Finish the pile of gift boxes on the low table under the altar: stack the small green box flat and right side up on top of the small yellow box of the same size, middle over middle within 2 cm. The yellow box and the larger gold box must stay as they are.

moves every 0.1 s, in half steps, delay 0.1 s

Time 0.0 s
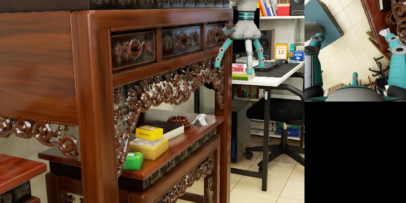C513 R588555643495600503498497600185t500394679i591553679m409553679e633437554

hold
R490506489500506504500
R475518472502516510500
R463528455502524514500
R456534446501530518500t500501500i499500500m501500500
R452538441499532522500t500503501i496498502m504498502
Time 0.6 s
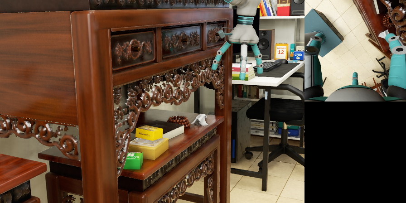C513 R581560634487599505515497599185t500395679i591553679m409553679e635437550

R450538441499532522500t500511503i486492505m514492505
R450538441499530522500t500504500i497498500m503498500
R448536440498530523500t500503499i499499498m501499498
R446536439498530523500t500499498
R446536439497530523500t500503499i499499498m501499498
